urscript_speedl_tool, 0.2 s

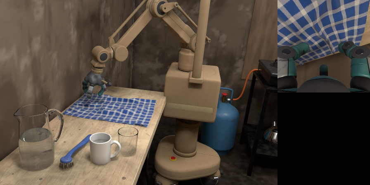R -233 502 1325, -23 97 4, -89 -19 -42, 70, tips 0 -45 120, 39 23 120, -39 23 120. Camera 592, 1 35 94, 100 -4 0

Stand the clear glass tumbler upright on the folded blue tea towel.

speedl(in_tool([0.129, 0.058, -0.001, 0.06, 0.00, -0.57]), a=5)
rq_move(121)
set_thumb([0.000, 0.000, 0.000])
set_index([0.000, 0.000, 0.000])
set_middle([0.000, 0.000, 0.000])
